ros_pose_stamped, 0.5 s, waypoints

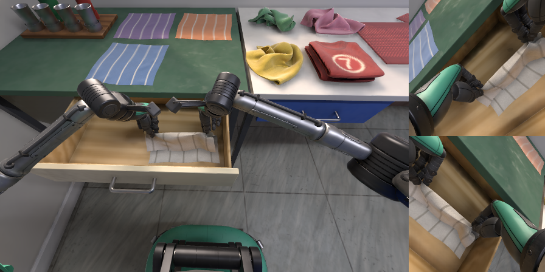R 491 15 715, -21 -1 -98, 95 24 -20, 0, tips 12 42 124, 19 51 125, 3 50 126, -13 48 121, -28 49 109. L 478 190 711, -20 0 -98, -96 18 20, 0, tips 16 -38 125, 24 -52 126, 3 -51 127, -13 -47 122, -27 -49 110. Base. Camera 198 3 1151, 52 3 -85, 4 -100 -1
right_pose: {position: {x: 0.4914, y: 0.0146, z: 0.7151}, orientation: {x: -0.615, y: -0.782, z: 0.066, w: 0.080}}
right_gripper: {position: 0.0000}
right_thumb: {thumb_x: 0.0124, thumb_y: 0.0419, thumb_z: 0.1243}
right_index: {index_x: 0.0186, index_y: 0.0505, index_z: 0.1255}
right_middle: {middle_x: 0.0028, middle_y: 0.0497, middle_z: 0.1264}
right_ring: {ring_x: -0.0129, ring_y: 0.0475, ring_z: 0.1211}
right_little: {little_x: -0.0278, little_y: 0.0493, little_z: 0.1087}
left_pose: {position: {x: 0.4785, y: 0.1901, z: 0.7109}, orientation: {x: 0.638, y: -0.763, z: -0.065, w: 0.078}}
left_gripper: {position: 0.0000}
left_thumb: {thumb_x: 0.0165, thumb_y: -0.0378, thumb_z: 0.1255}
left_index: {index_x: 0.0236, index_y: -0.0525, index_z: 0.1264}
left_middle: {middle_x: 0.0029, middle_y: -0.0509, middle_z: 0.1267}
left_ring: {ring_x: -0.0131, ring_y: -0.0473, ring_z: 0.1221}
left_little: {little_x: -0.0271, little_y: -0.0491, little_z: 0.1096}
base: {forward: 0.0000, left: 0.0000, turn_left: 0.000}

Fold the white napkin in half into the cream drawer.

right_pose: {position: {x: 0.4723, y: 0.0126, z: 0.7311}, orientation: {x: -0.616, y: -0.773, z: 0.098, w: 0.114}}
right_thumb: {thumb_x: 0.0174, thumb_y: 0.0654, thumb_z: 0.1135}
right_index: {index_x: 0.0189, index_y: 0.0356, index_z: 0.1194}
right_middle: {middle_x: 0.0046, middle_y: 0.0412, middle_z: 0.1220}
right_little: {little_x: -0.0277, little_y: 0.0493, little_z: 0.1087}
left_pose: {position: {x: 0.4665, y: 0.1907, z: 0.7258}, orientation: {x: 0.630, y: -0.762, z: -0.094, w: 0.116}}
left_gripper: {position: 0.0004}
left_thumb: {thumb_x: 0.0176, thumb_y: -0.0661, thumb_z: 0.1135}
left_index: {index_x: 0.0199, index_y: -0.0371, index_z: 0.1202}
left_middle: {middle_x: 0.0046, middle_y: -0.0419, middle_z: 0.1218}
left_ring: {ring_x: -0.0129, ring_y: -0.0467, ring_z: 0.1218}
left_little: {little_x: -0.0270, little_y: -0.0491, little_z: 0.1096}
base: {forward: 0.0005, left: 0.0001, turn_left: 0.000}
